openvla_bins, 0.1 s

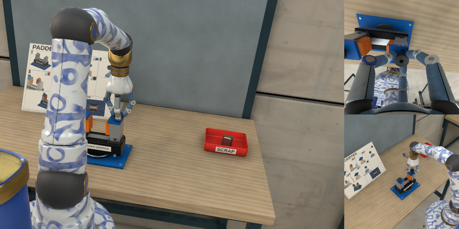R -185 0 1143, -10 88 46, 86 31 -41, 25, tips 0 -21 146, 19 8 146, -15 14 146. Camera 706, 10 -89 -45

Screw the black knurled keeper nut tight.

128 127 127 128 128 128 46 128 128 128 129 129 128 127 128 127
